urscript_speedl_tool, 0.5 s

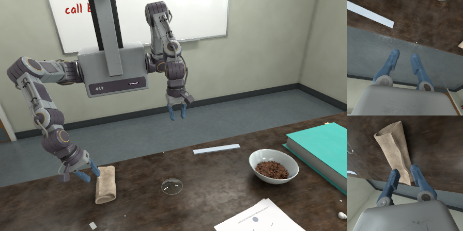R -317 543 582, 37 92 10, -89 39 -24, 24. L -9 417 752, 0 100 0, -96 0 -27, 24. Base. Camera 601, -3 48 87, 100 6 0

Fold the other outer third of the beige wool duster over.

speedl(in_tool([-0.028, 0.016, -0.095, -0.56, 0.00, 0.00]), a=5) # right
rq_move(171) # right
speedl(in_tool([0.000, 0.000, 0.000, 0.00, 0.00, 0.00]), a=5) # left
rq_move(170) # left
set_base([0.000, 0.000, 0.000])
